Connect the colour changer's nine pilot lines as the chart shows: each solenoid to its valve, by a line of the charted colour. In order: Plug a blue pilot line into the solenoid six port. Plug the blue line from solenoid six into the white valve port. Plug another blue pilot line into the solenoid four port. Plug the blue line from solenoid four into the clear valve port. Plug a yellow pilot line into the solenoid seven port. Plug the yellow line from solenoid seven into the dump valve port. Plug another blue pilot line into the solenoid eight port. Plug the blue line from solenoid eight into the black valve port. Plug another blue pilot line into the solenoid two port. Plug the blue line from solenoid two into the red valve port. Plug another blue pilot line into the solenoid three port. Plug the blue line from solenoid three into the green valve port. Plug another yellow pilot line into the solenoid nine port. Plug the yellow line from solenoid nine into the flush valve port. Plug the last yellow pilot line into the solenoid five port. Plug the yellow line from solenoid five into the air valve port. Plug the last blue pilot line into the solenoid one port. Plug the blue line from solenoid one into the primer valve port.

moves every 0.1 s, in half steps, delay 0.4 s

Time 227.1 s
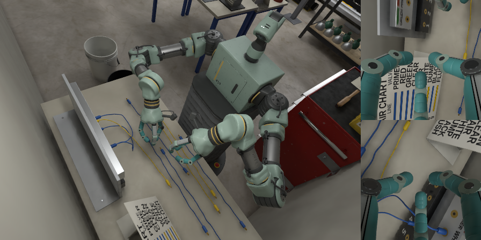C556 R511701349515581444428469437026t500479647i518511647m482511646e487677447 L530670325437577494531532589026t500521646i518490647m482489647e611666294

R527628474478472487500
R520624483485480490500
R515602490489488493500
R510578497
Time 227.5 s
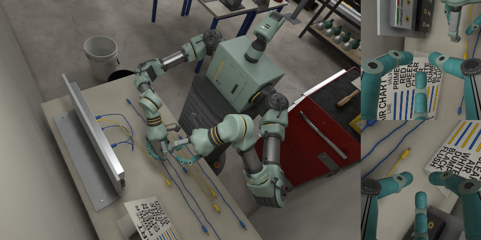C556 R523716338534571438442465427026t500479647i518511647m482511646e495695441 L530670325437577494531532590026t500521646i518490647m482489647e611666294

R506546499
hold
hold
hold
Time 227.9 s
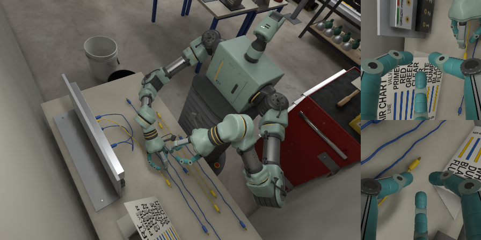C556 R526735335545564437448462424026t500479647i518511647m482511646e505712441 L530670325437577495531532589026t500521646i518490647m482489647e611666294

hold
hold
hold
R500498504
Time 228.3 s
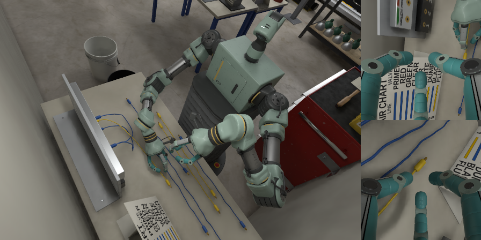C556 R527740335545563437448461424026t500479647i518511647m482511646e508715441 L530670325437577495531532589026t500521646i518490647m482489647e611666294

R499496506
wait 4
R510502487
R521510471
R533522456
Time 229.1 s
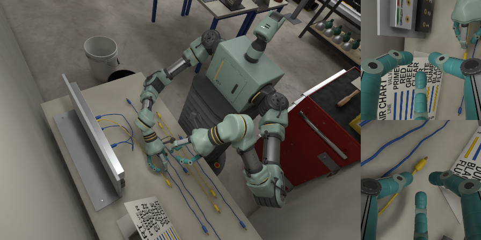C556 R526739335545563437448461424026t500479647i518511647m482511646e508715441 L530670325437577495531532589026t500521646i518490647m482489647e611666294

R538532447
R534542451
R529546460
R521542475
R514534486
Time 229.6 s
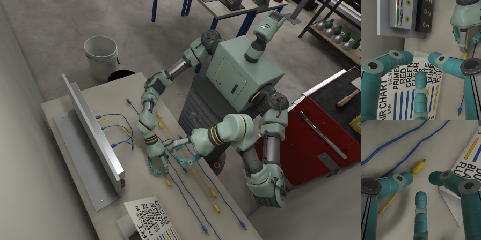C556 R529741331546563437448461424026t500479647i518511647m482511646e510715438 L530670325437577494531532589026t500521646i518490647m482489647e611666294

hold
R504508500
hold
hold
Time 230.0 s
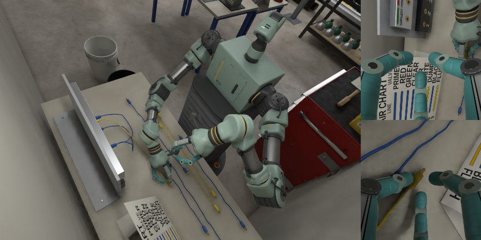C556 R534749324546563437448461424026t500479647i518511647m482511646e517717430 L530670325437577495531532590026t500521646i518490647m482489647e611666294

Rt500497501
hold
R500502504t500496502m499499501
R499500506
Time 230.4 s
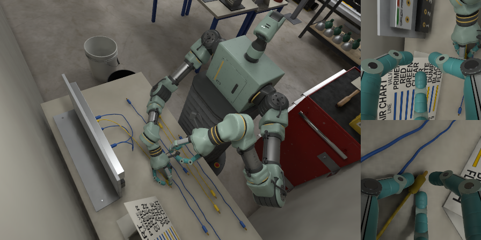C556 R534750323546563437448461424025t500481646i518511647m482511646e518718430 L530670326437577494531532589026t500521646i518490647m482489647e611666294

R499500508t500495502
R497502510t500495502m498499500
R497504510t500495502
Rt500495502
Rt500494502
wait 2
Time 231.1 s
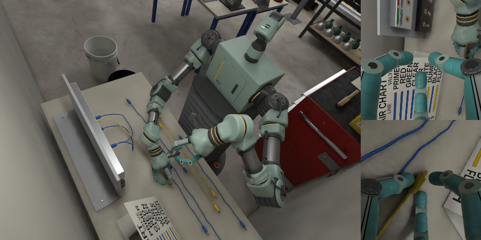C556 R534750323546563437448461424025t500481646i518511647m482511647e517718430 L530670325437577495531532590026t500521646i518490647m482489647e611666294

R499508506t500503501i496497500m504498500
R499510506
Rt500504500i496497500
R499508504t500503501i495497500m504497500
Rt500499500i498499499m501498499
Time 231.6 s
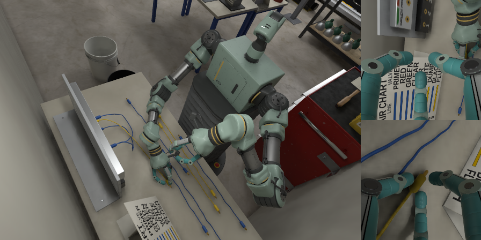C556 R534750323546562437448461424025t500480646i518511647m482510646e517718431 L530670325437577494531532589026t500521646i518490647m482489647e611666294

R500502504t500502499i494497497m505495497
R501486506t500502498i495497496m505494496
R501462508t500504499i495497497m506494497
R493426511
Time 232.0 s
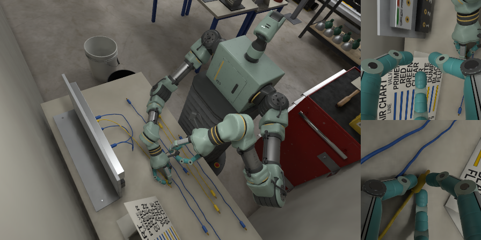C556 R534751324546563437448461424015t500486646i514508647m486510647e517718431 L530670325437577494531532589026t500521646i518490647m482489647e611666294

R486396518500504500500t500503499i501501501m502497499
R472380536500512500500t500502499m501497499
R462378553500522500500e441464546
R447390573500532500500e438472570
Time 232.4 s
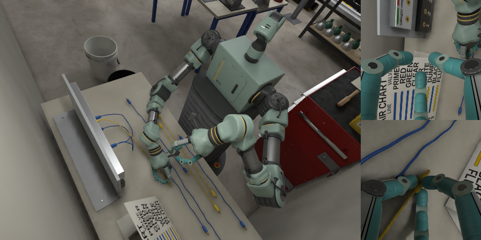C556 R534750324545563437448461424010t500486645i508505643m488509646e517718431 L530670325437577495531532590026t500521646i518490647m482489647e611666294

R436404589500540500500e442478586
R428426600502546500500e446482599
R426438606502548500500t500504499i499500500m503496499e452484603
R423448608502550500500t500503499i500500501m502496499e460484604
